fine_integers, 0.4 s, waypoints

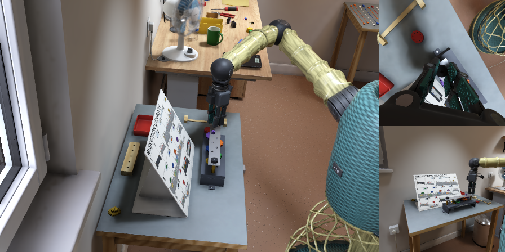R 531 -399 133, 0 1 -100, -36 93 1, 22. Camera 1021 1069 1123, -21 -81 -55, -98 21 7
53062,-39905,13335,-5661,30853,133,2226

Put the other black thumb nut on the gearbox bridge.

53034,-39900,12890,-5660,30849,127,1826
